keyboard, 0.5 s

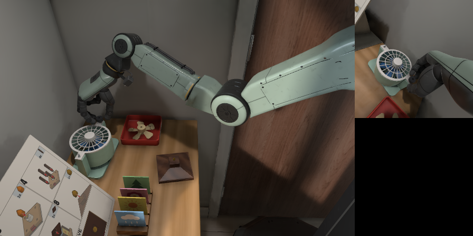R -259 561 662, 0 100 0, -98 0 -20, 27, tips 19 33 148, 31 79 150, 8 79 150, -13 48 80. Base. Camera 1426, 0 65 76, 100 0 0

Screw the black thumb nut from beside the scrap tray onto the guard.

> a1 s1 x14 thumb 0 5 0 index 0 -7 0 middle 0 -6 0
